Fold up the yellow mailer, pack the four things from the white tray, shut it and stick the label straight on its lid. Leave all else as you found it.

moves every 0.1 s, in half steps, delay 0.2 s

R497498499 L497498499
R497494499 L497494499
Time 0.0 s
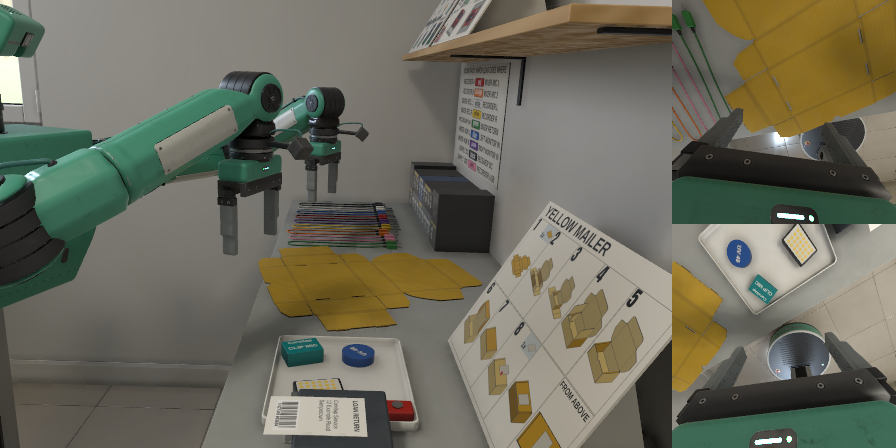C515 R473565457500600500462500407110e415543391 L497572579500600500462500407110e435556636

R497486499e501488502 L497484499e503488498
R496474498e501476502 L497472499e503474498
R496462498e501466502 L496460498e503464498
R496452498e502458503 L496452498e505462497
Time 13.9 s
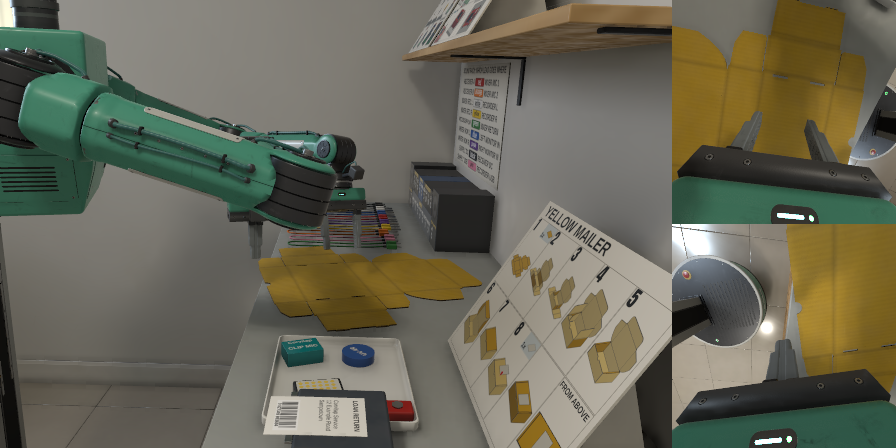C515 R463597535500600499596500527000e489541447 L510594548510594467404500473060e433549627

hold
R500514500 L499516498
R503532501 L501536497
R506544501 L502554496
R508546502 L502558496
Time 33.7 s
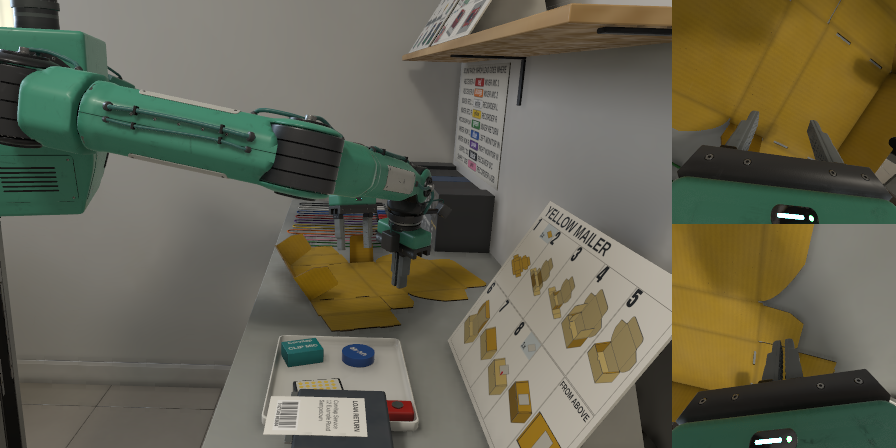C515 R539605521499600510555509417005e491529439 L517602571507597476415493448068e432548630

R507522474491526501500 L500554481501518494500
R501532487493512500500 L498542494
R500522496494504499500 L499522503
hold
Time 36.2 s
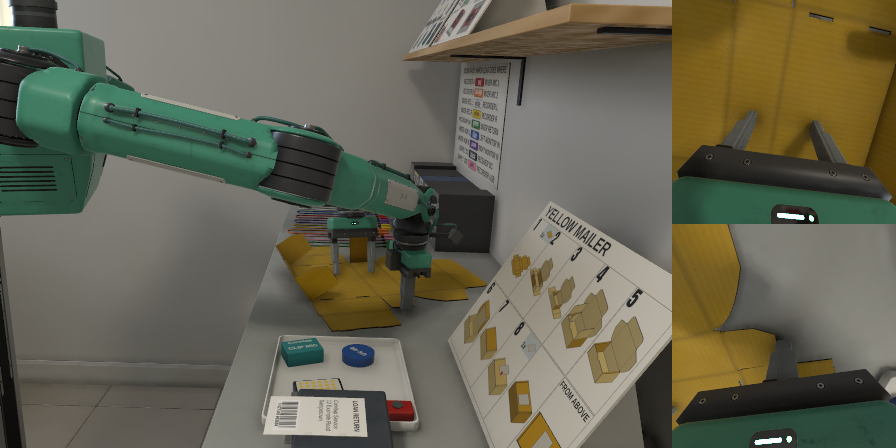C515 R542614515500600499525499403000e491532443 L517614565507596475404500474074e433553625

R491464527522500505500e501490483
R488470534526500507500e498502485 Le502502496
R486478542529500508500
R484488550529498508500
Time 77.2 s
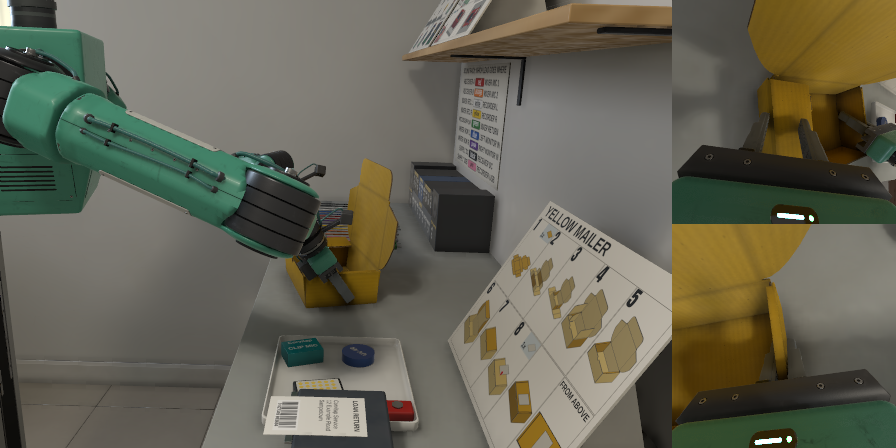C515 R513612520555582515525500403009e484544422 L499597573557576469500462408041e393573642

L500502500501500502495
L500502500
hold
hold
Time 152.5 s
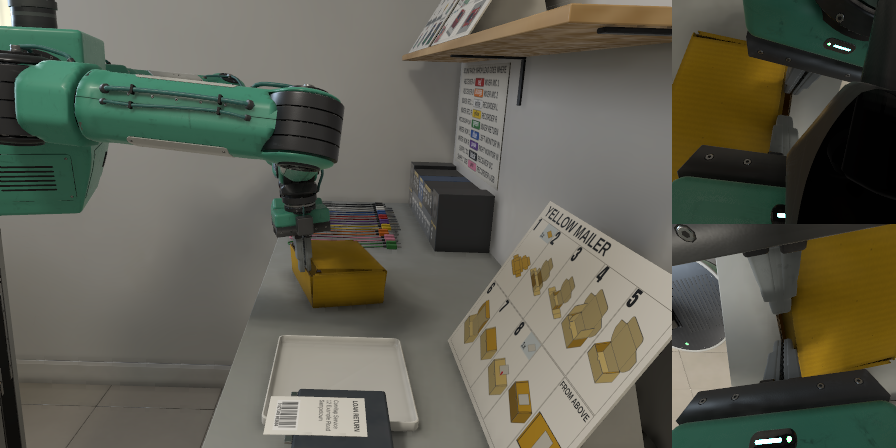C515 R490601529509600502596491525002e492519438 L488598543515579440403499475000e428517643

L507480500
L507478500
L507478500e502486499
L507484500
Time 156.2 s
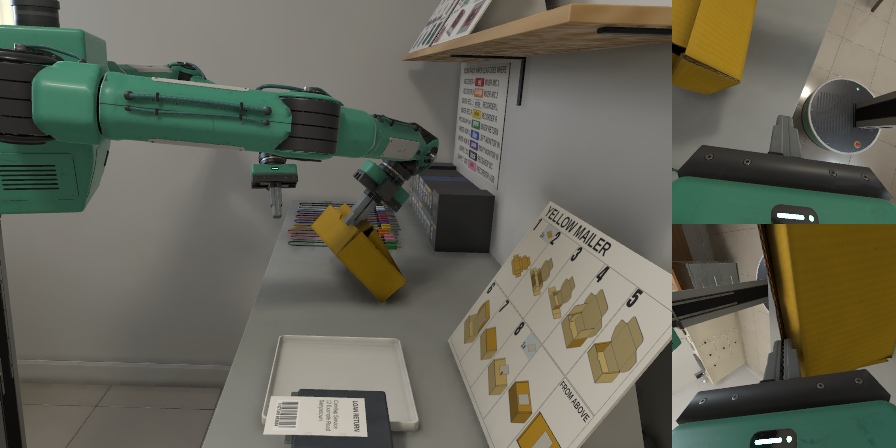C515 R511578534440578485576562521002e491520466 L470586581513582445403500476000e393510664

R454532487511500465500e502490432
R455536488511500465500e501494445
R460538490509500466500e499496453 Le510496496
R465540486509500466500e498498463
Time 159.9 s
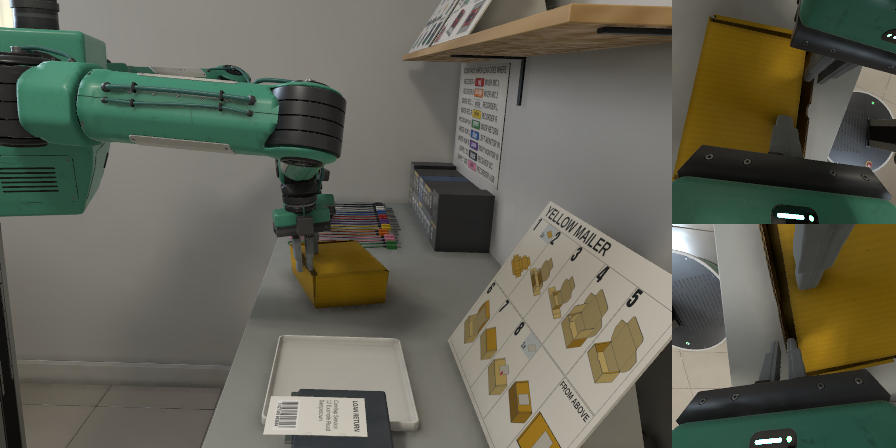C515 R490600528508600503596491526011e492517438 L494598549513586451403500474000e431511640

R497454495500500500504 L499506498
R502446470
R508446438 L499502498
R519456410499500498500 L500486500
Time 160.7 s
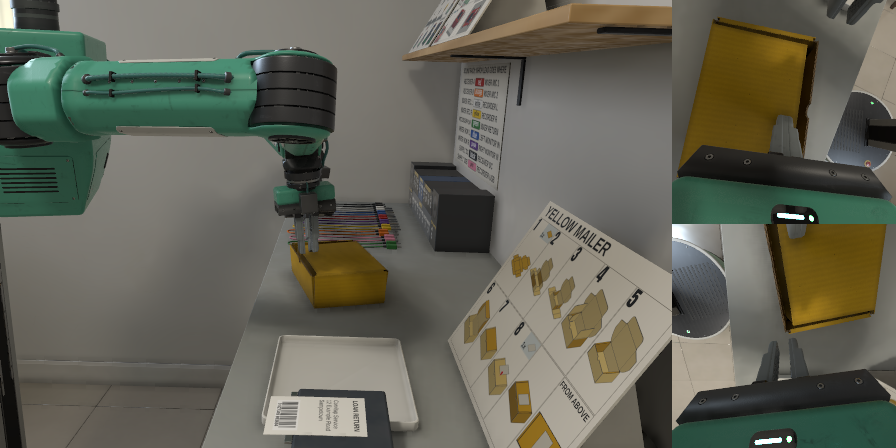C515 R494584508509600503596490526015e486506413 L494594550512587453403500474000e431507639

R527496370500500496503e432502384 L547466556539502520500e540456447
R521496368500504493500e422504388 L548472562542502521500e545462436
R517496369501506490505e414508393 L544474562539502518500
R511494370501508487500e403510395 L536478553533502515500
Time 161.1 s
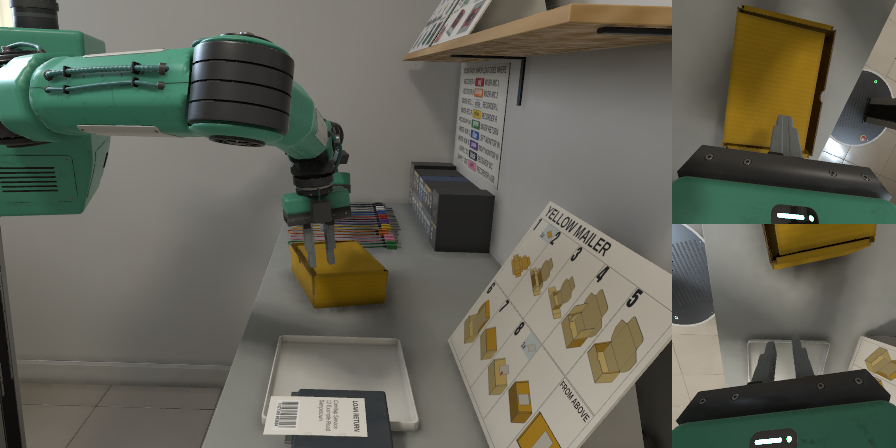C515 R500583484512599504596487525023e476506394 L501586559503596471403495475000e436499633

R505492369501508487506 L527480542526502512500
R501492370500510486500 L513488525516502507500
R498492369502512485505
R493490372503512482500
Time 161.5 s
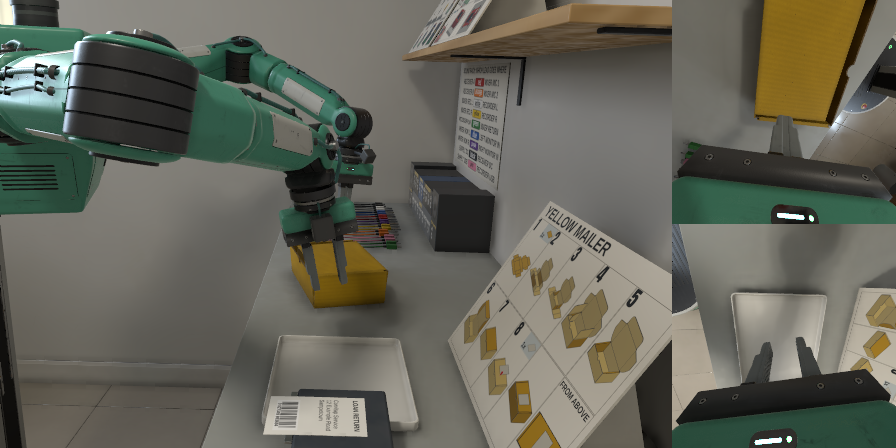C515 R503582456521598505596479520034e455508371 L510582570491599495404490474000e442493622

R486492372502512480503
R469496373501512476500e343530450
R454498375501512471500e325536462
R437504389502510466500e309534478
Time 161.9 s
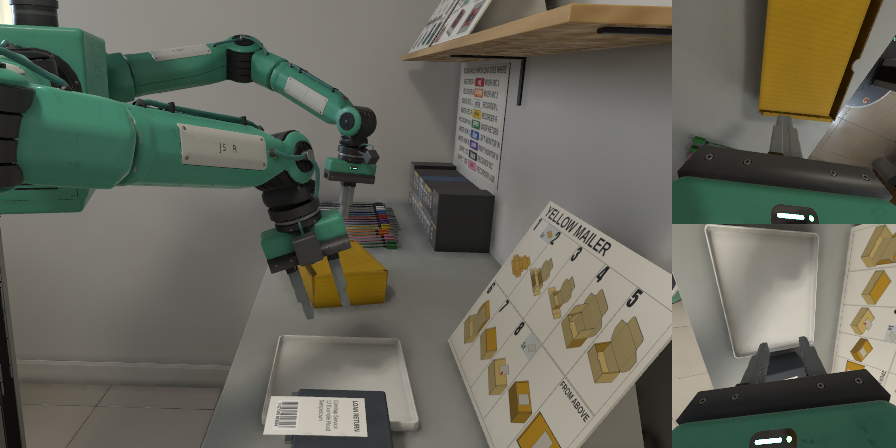C515 R502581429533594504594467511042e426513355 L510581571490599497404490475000e443493621

R426508402502510461500e303526499
R422514417500510462500e310526518
R431514432501510464504e337528534
R462524458500506474500e401526527
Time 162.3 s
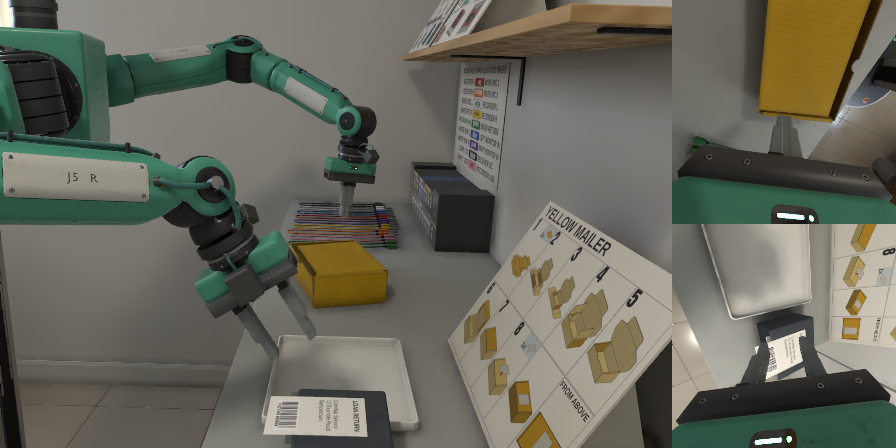C515 R488583402558581502581442503042e375521351 L510581571490599497404490475000e443494621

R492532476500504486497e468526513
R508522490
hold
hold
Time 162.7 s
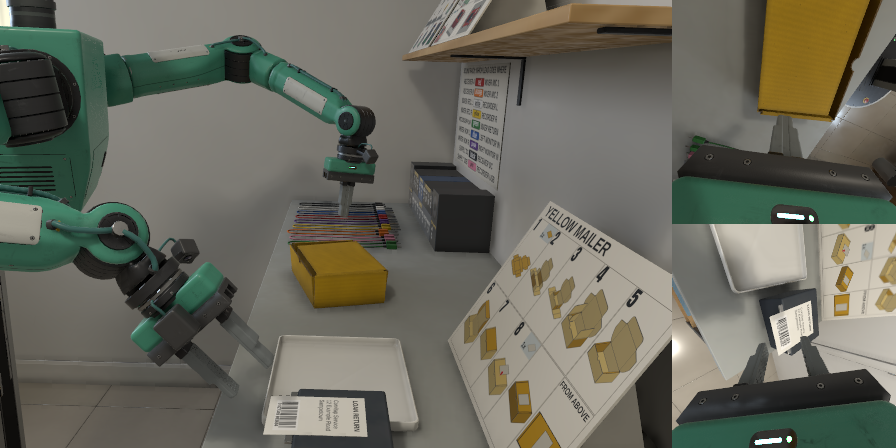C515 R482587394570571500571430500042e362525355 L510581571490599497404490474000e443494621

hold
hold
hold
hold
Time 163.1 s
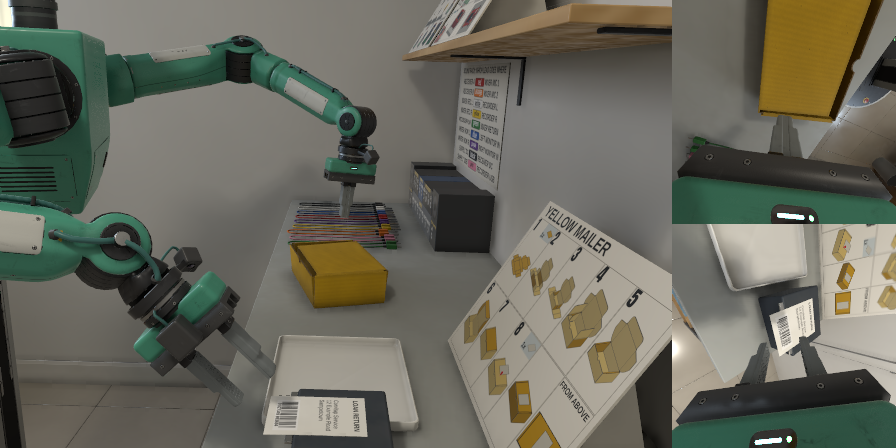C515 R482588393570571499571430499042e362526355 L510581571490599497404490475000e443494621

hold
hold
L495498503
hold
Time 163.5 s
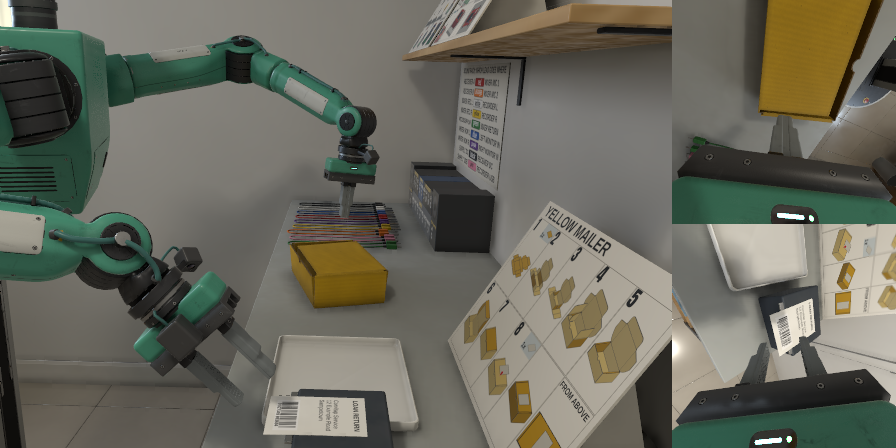C515 R483588393570571499571430499042e362526355 L510582571490599497404490475000e443494621

hold
hold
R508508502
R517518501
R524524501
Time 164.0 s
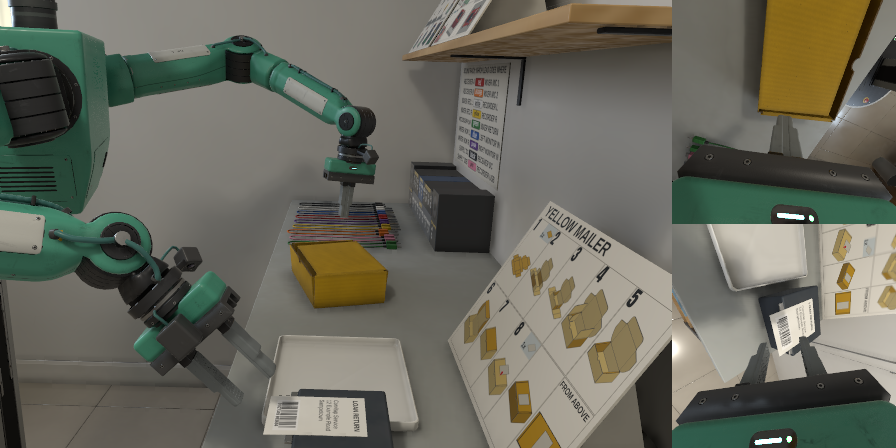C515 R483588393570571499571430499042e362526355 L510581571490599497404490475000e443494621

R527524502 L498498501
R524522501e536516494
R517516501
R507506500
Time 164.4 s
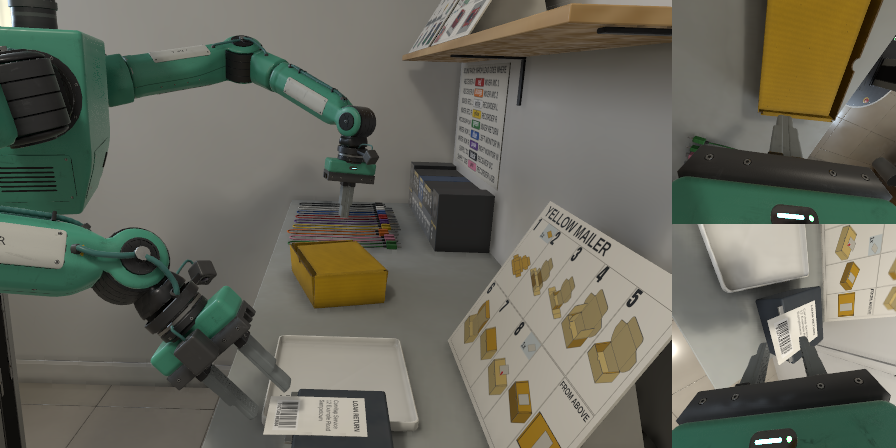C515 R488594393570571499571430499042e371529353 L510581571490599497404490475000e443494621

R501500502
hold
R498498501499500498476
hold
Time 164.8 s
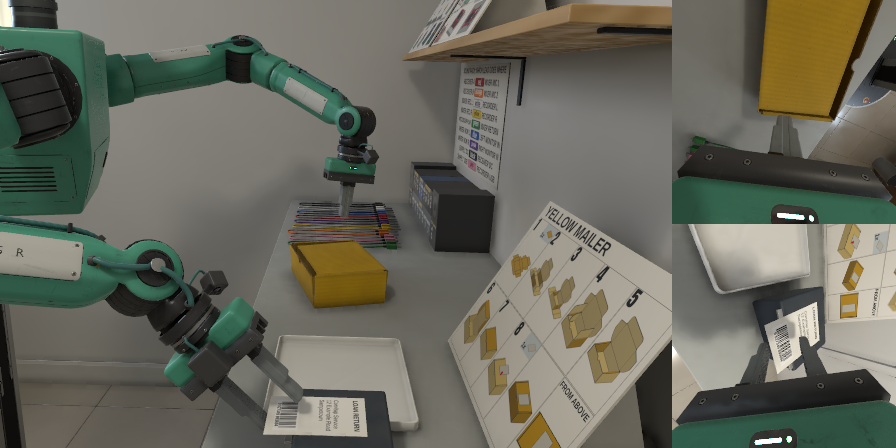C515 R490596393570571499571430499042e372529353 L510581571490599497404490475000e443494621

hold
hold
R498496501500500500482
hold
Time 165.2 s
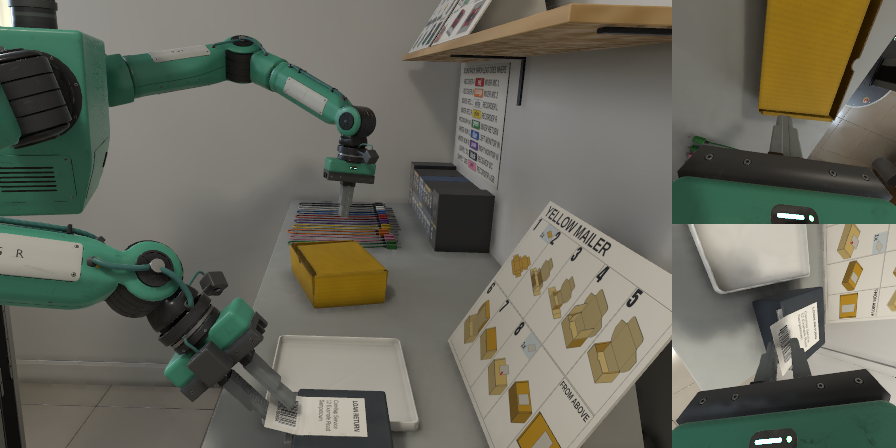C515 R491596393571571499571429499018e372530353 L510581571490599497404490475000e443494621

hold
R493512500
hold
hold
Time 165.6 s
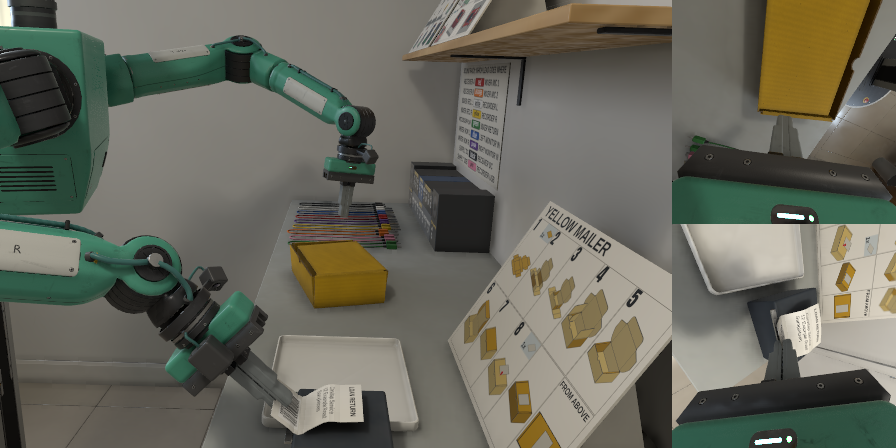C515 R491594393573569499569427500000e372530353 L510581571490599497404490475000e443494621

R493510500
R494502502
R499488503
R507470503
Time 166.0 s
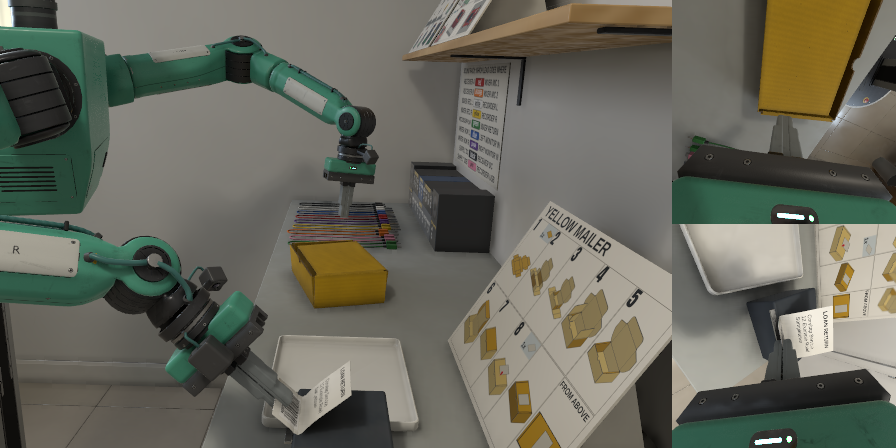C515 R491594393573569499569427500000e371530353 L510582571490599497404490475000e443494621

R515454502e522484493
R521450503
R523450502
R519450500
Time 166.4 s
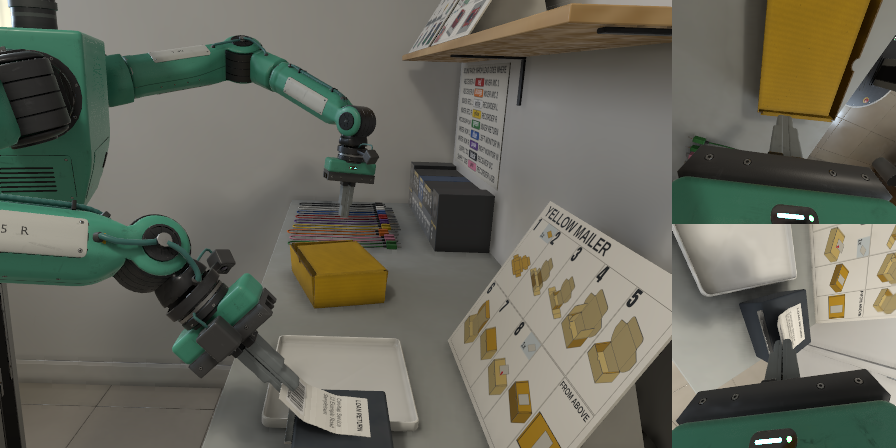C515 R494587393571571499571429499000e374527352 L510581571490599497404490475000e443494621

R514448500e515494498
R508448502e508494497
R504460502e506498498
R499480503
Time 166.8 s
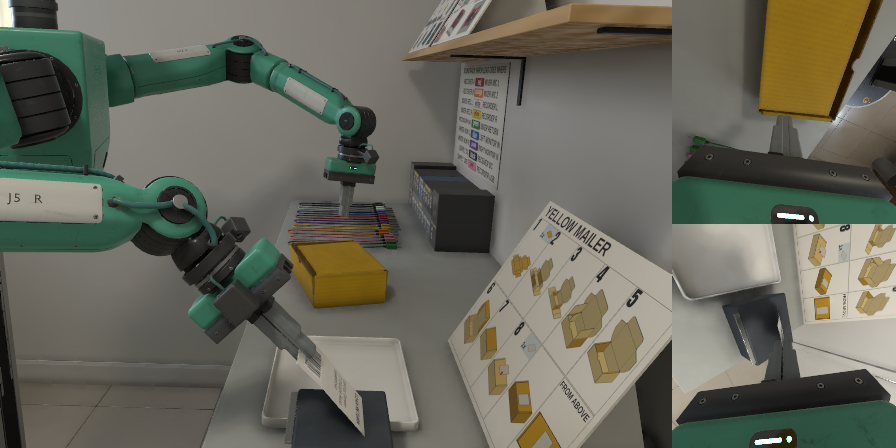C515 R498576393570571499571430499000e377525351 L510581571490599497404490475000e443494622

hold
hold
R499494532502498499500
R499490567501496497500
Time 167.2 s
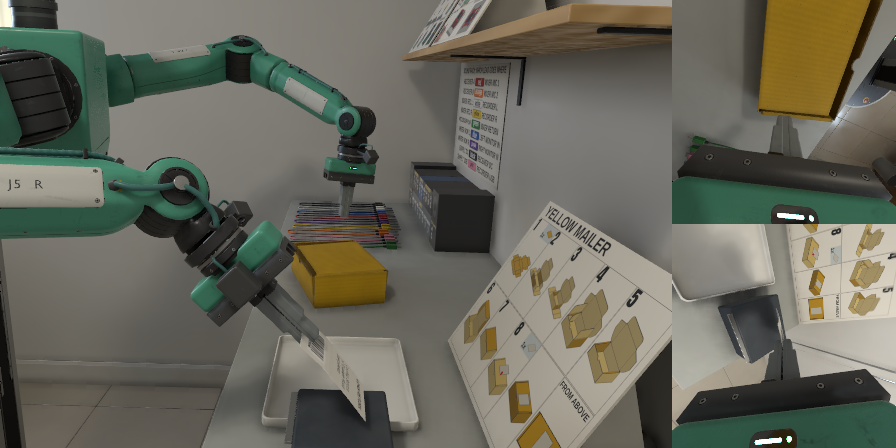C515 R498573394570571499571430499000e377525351 L510581571490599497404490475000e443494622

R502488598499494498500e568500492
R503490614499494498500e593494494
R504490627501494497500e618480496
R503492633501492497500e641466506
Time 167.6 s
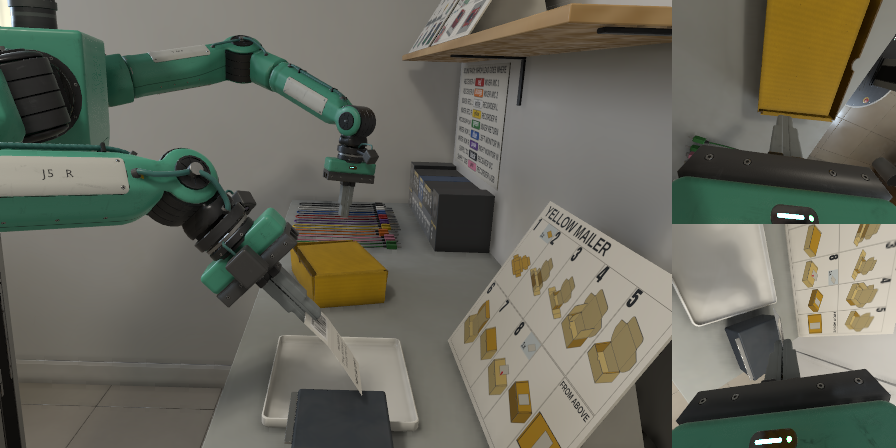C515 R499572408571570501570429501000e385524350 L510581571490599497404490474000e443494622

R504488634501492497500e663450518
R503488635501492497500
R502490634501492497500
R498492629501494497500
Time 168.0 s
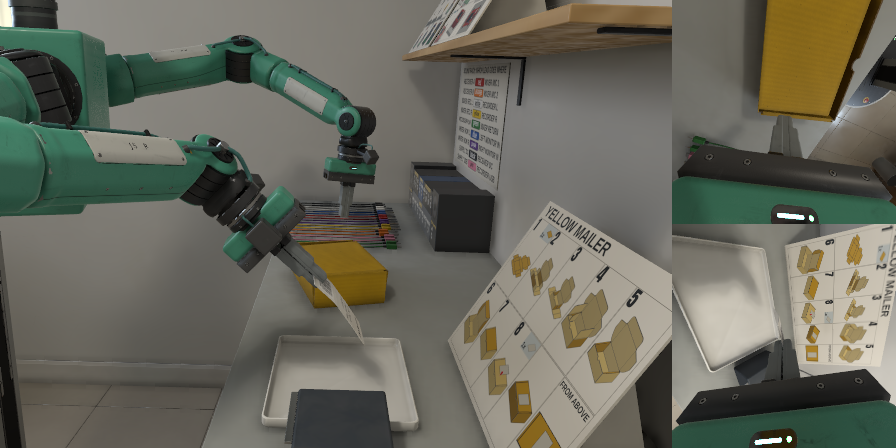C515 R500570436572569505569427505000e413518351 L510581571490599498404490475000e443494621

R497494630502494496500
R493494632501492497500e656470609
R496496633501492497500e646474630
R500500632500492496500e629482634
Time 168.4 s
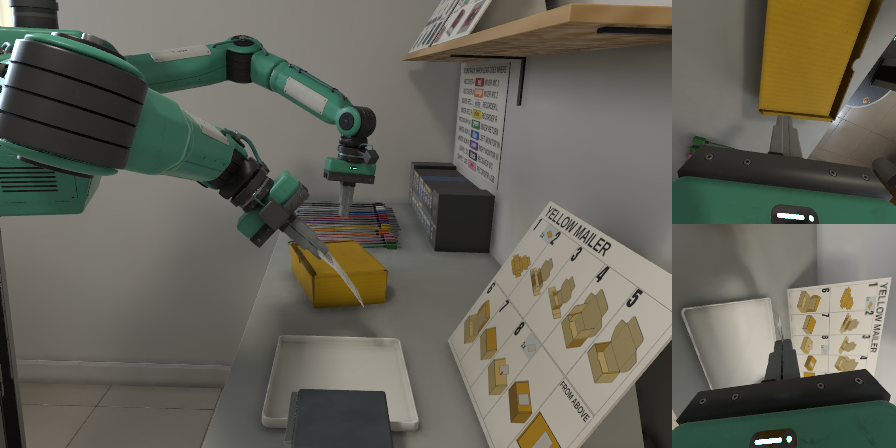C515 R500569463574567509567426507000e448509366 L510581571490599498404490475000e443493622

R502504634501492497500e610498641
R501506637501492497500e594504646
R501508637501492497500e578506650 L498502497
R502510634501492497500e560510644 L500506493
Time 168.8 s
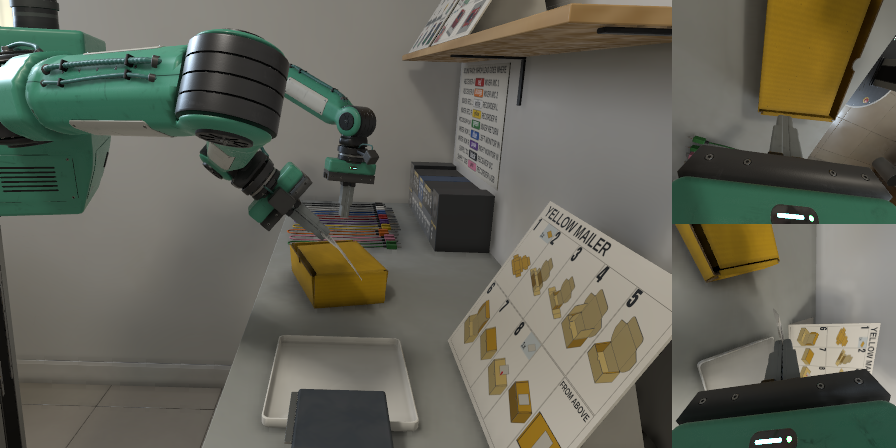C515 R501570491574565513565424511000e476506394 L510581571490599497404490475000e443493622

R503510633502492496500e545518635 L504508491500498500500
R499516630502492496500e533524631 L503510489
R498516624501492497500e524522624 L500510488
R498512613501494497500e513520610 L501504490
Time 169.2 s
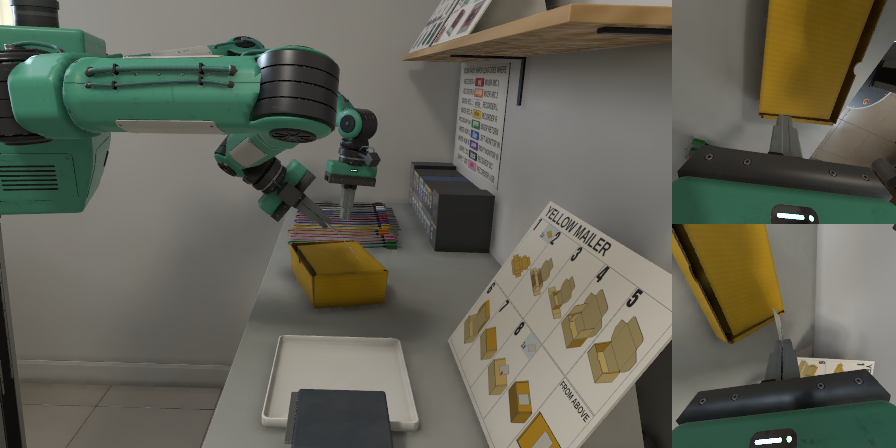C515 R501573523575563518562423514000e491509431 L511584569490599497404490474000e444495620

R498508591501494497500e504516589 L501502490
R499510567e502516560 L497508492
R502500537e501508532
R499498510502498499500e499500510 L498498497
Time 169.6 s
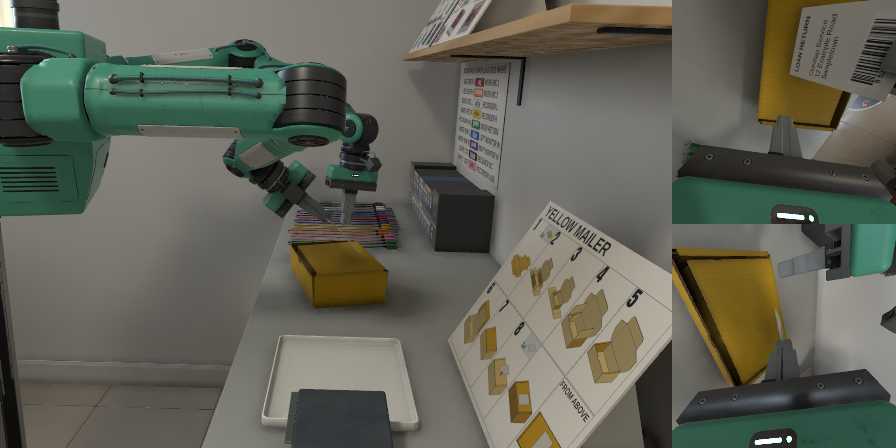C515 R501576542576562520560422516000e493512448 L511585568490599497404490474000e445496619

Re501502497
hold
hold
hold
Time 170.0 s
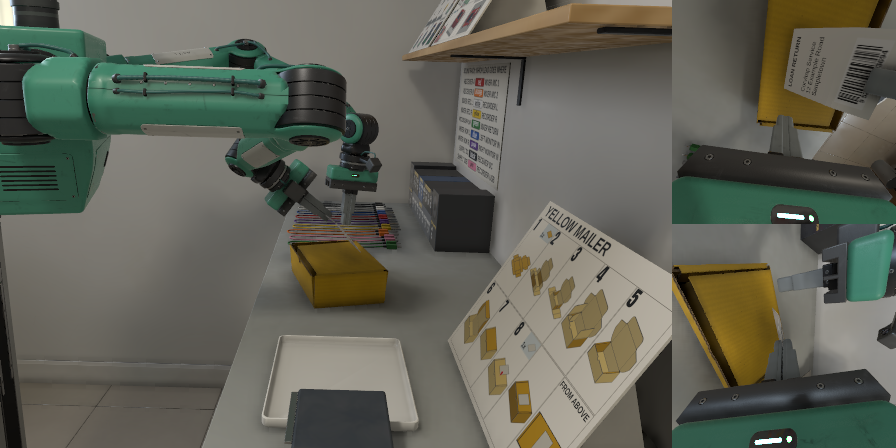C515 R501576545576562521560422516000e493512452 L511585567490599497404490474000e445495618

hold
L499498498
R499500498
hold
L499498498
hold
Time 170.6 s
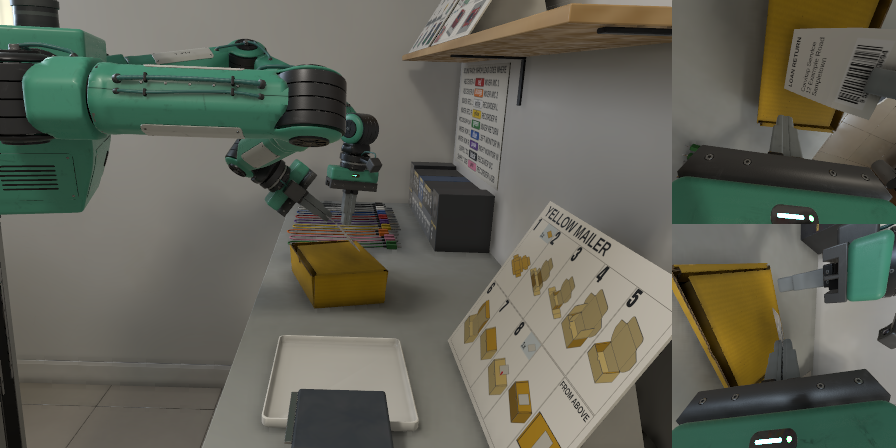C515 R502576545576562521560421516000e493512452 L511585567490599497404490474000e445495618

hold
R495512503 L502502485500500496500
R493528507 L508508467502500492500
R490542504 L512510455503500489500
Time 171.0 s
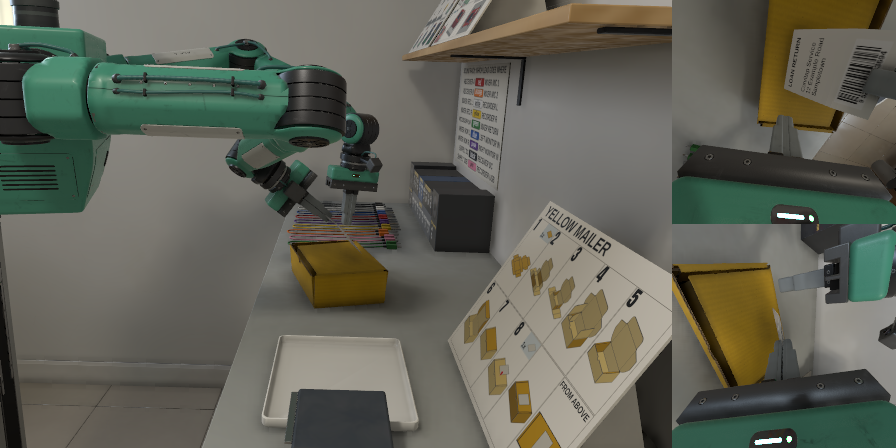C515 R502576545576562521560421516000e493512452 L512585567490600497404490474000e446496618

R490546499 L513510454504498488500
R491546496e497528511 L516512450503500486500
R489544497 L516514450503500486500e520504457
R491536496 L514520455503500489500
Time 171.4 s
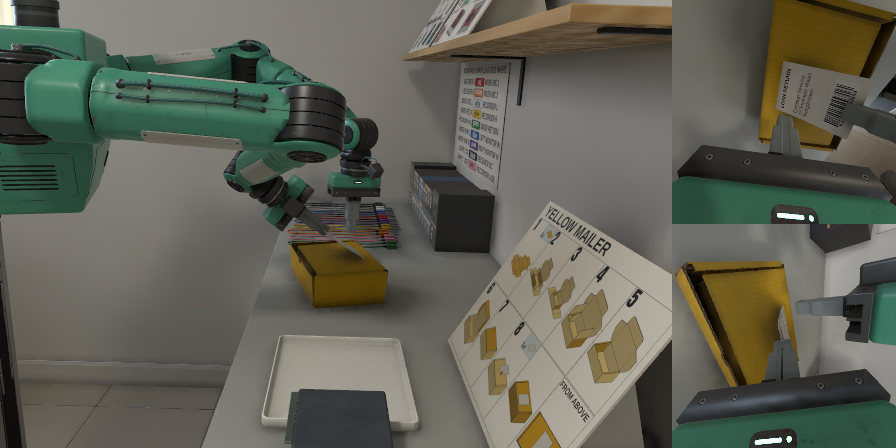C515 R500585546576562521560422516000e492518454 L515588558498600499404498473000e448496613

R493530497 L512526466502500492500
R495522496 L504534481501500497500
R494514499 L500532493
L497526499499500503500
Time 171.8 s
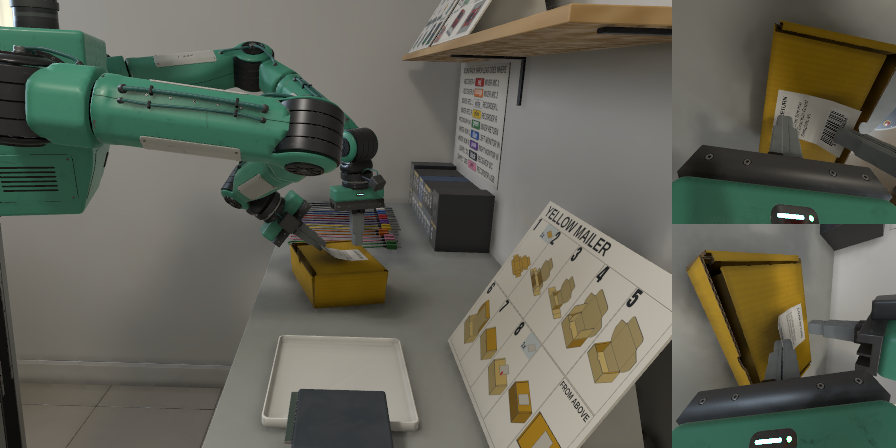C515 R499593545576562521560422516000e492523455 L518593549505600501404505473000e452498606

R497500499500500500514 L498518501
R497496499500500500509 L500514500
L500512500
R490496499 L500514500
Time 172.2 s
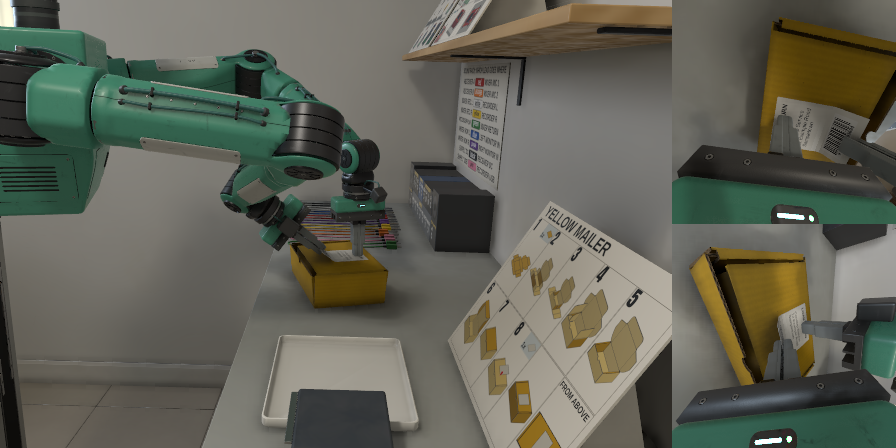C515 R499594545576562521560421516012e492524455 L518598549504600501404504473000e453502604

R482496495
R473494491
R468492490
R466494491e499498510
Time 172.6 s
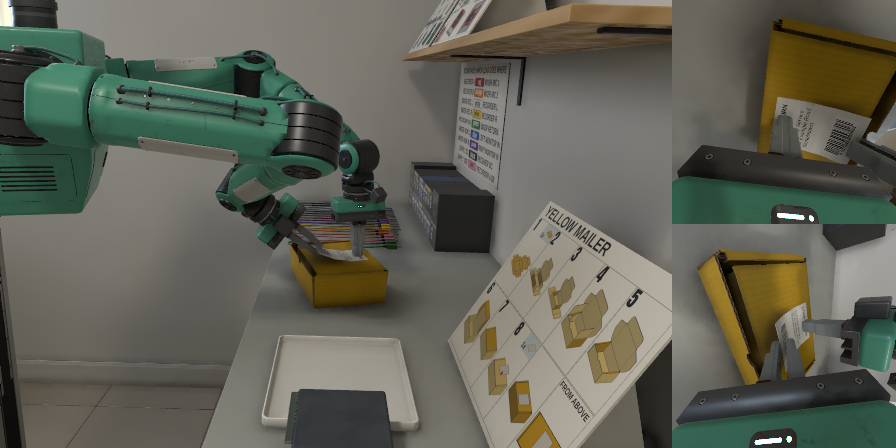C515 R495593544576562521560421516008e492525456 L518598549504600501404504473000e453503604

R467496492
R472498494
R478500495
R489500497
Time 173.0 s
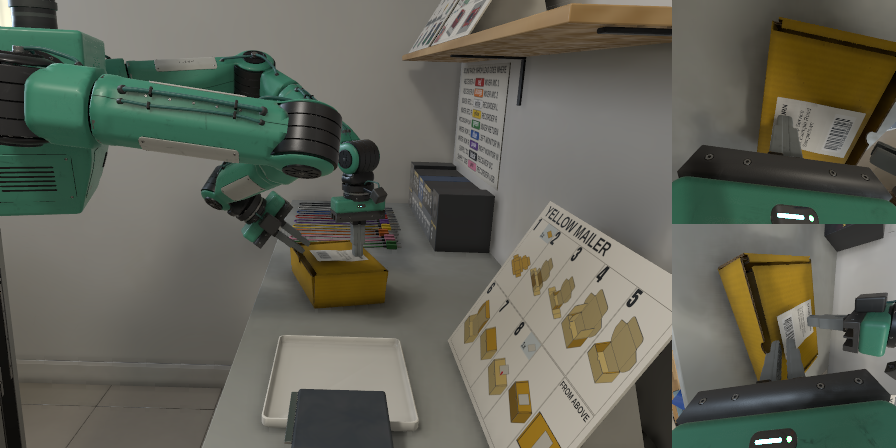C515 R489593543576562522560421516008e492524457 L518598549504600501404504473000e453503604

hold
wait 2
R499498498
R491504489501500497503 L499510498
R478516473502502492503 L499508498e501500494
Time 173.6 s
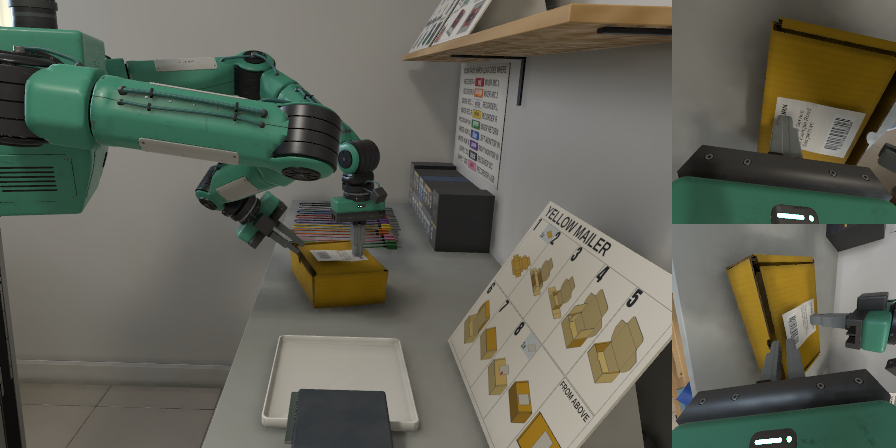C515 R487593542576562521560421516008e492525458 L518598549503600501404504473000e453503604

R479532471503502486489 L499504498
R493546485505500482500
R507548500504500483500 L496504498
R514538508503500486500 L491504496
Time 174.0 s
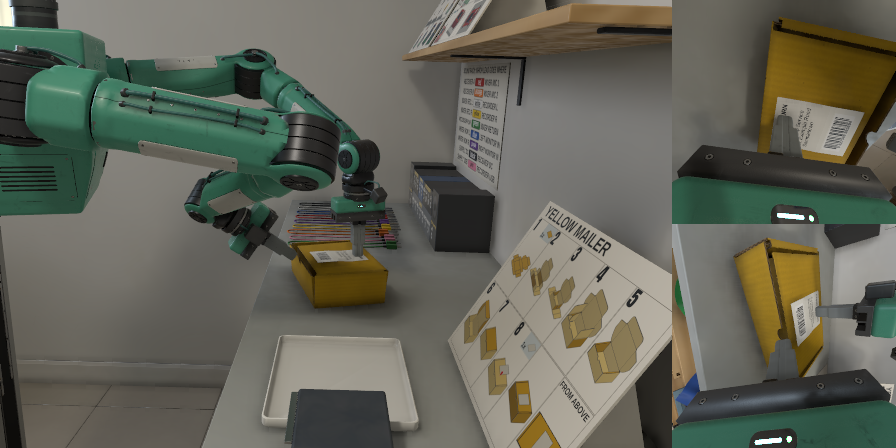C515 R484597538580556522554417514000e491529458 L518598549503600501404504473000e453502603

R511522507502500492500 L481506493499502503500
L470508490499502506500
L456508487497500507500
L444508486498500508500
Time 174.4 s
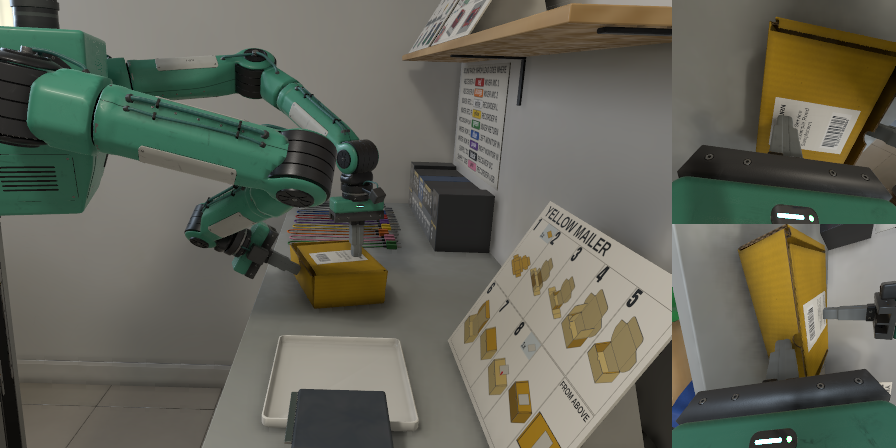C515 R486605539584549523547413513000e489536460 L517598548503600501404503474000e453502604

L435508484497500511500e495496510
Re502494503 L433508483497500514500e498498508
L435508484497500514500e496502509
L442508482497500511500
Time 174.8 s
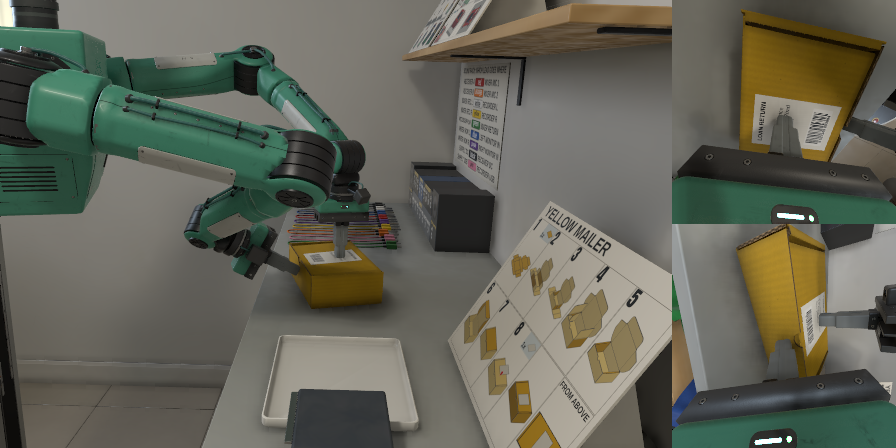C515 R486605539584549523547413513000e489536461 L507598546499600499404498474000e452500606

L453508485498500508500
L463508490498500508500
L472500494
L481488496
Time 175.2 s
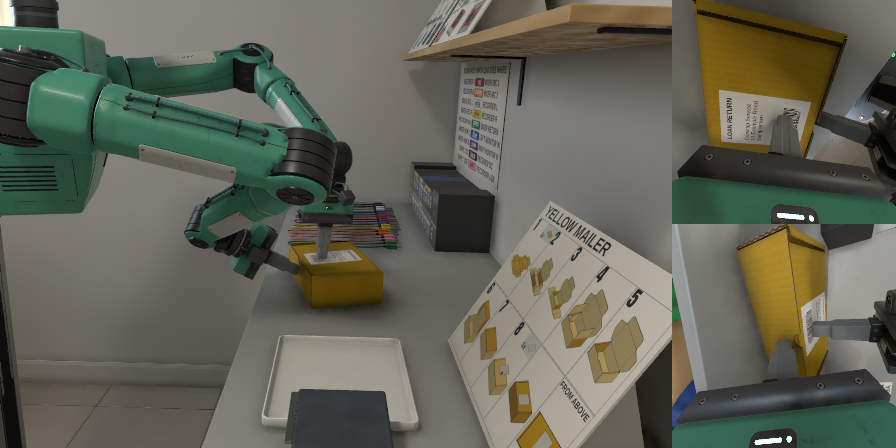C515 R486605539584549523547413513000e489535461 L498598543493600498404493473000e451498608

R498496494500500500514 L491472501498500501514
R486492481500500500507 L500458504500500500509
R479484463499500503515 L501452516501500497517e488472515
R481476448499500506500 L500452533e482466523
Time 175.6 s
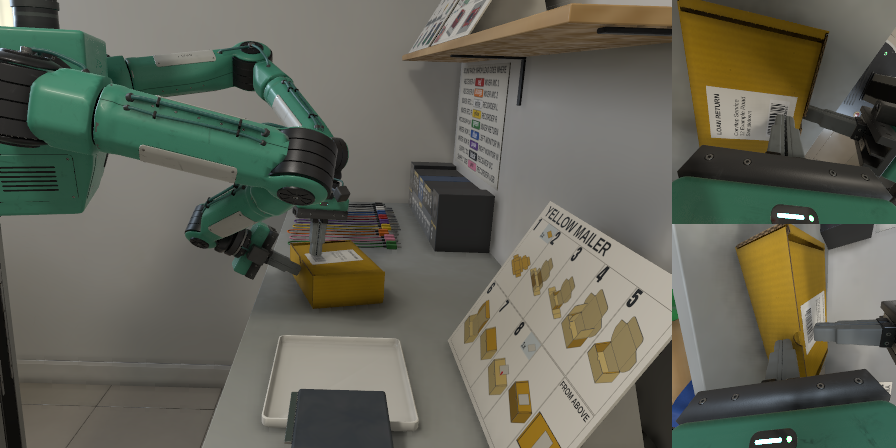C515 R486604538584549523547413513010e490535461 L495595543491600497404491474012e450497610

R494468435499500506523 L499452555501500497513
R509464424499500506500e508454419 L498456572501500494500
R522458415497500507514e503442404 L495458579501500494512
R526454410497500507500e498434388 L494458580501500494500
